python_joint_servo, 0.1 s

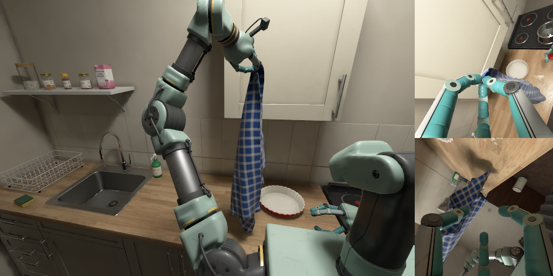R joints 41 53 -45 115 -78 56 22, 442 -90 211, 9 95 -31, -100 9 0, 60, tips 0 -38 147, 33 19 147, -33 19 147. L joints 142 35 -68 70 -115 112 -127, 481 180 775, 75 -43 -50, -62 -72 -30, 4, tips 0 6 147, 11 -6 147, -9 -7 147. Torso joints 485. Camera -209 175 786, 90 23 -37, 23 -97 -3
right.servo_j([0.715, 0.926, -0.785, 1.999, -1.363, 0.974, 0.388])
right.gripper.move(0.060)
right.move_thumb(0.000, -0.038, 0.147)
right.move_index(0.033, 0.019, 0.147)
right.move_middle(-0.033, 0.019, 0.147)
left.servo_j([2.474, 0.613, -1.192, 1.226, -2.014, 1.956, -2.209])
left.gripper.move(0.004)
left.move_thumb(0.000, 0.006, 0.147)
left.move_index(0.011, -0.006, 0.147)
left.move_middle(-0.009, -0.007, 0.147)
torso.move(0.485)

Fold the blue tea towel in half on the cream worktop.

left.gripper.move(0.002)
left.move_thumb(0.000, -0.008, 0.139)
left.move_index(-0.007, 0.004, 0.135)
left.move_middle(0.009, 0.005, 0.135)
